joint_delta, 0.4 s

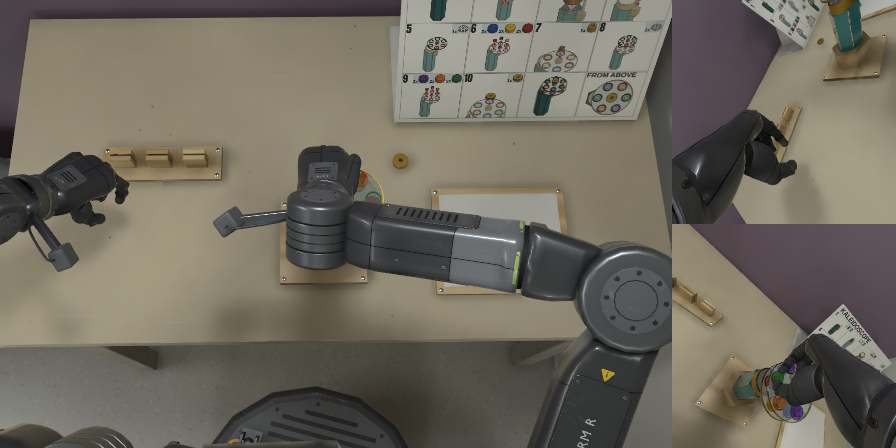R joints 120 8 -99 105 -106 78 -96, 444 79 213, 2 -8 -100, 96 27 0, 5, tips 15 32 124, 16 59 125, 7 45 63, -10 43 56, -22 42 51. L joints 109 99 -102 124 89 -55 -2, 379 385 128, 0 1 -100, -90 44 1, 13, tips 15 -27 125, 15 -67 125, 7 -44 74, -10 -40 66, -21 -39 60. Torso joints 230. Base. Camera 139 -16 1091, 30 7 -95, 25 -97 1

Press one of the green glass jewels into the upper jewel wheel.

R500500500500500500500495t502513496i502488496r500500500l500500500 L500500500500500500500499i500501500m500500500r500500500l500500500 B500500500
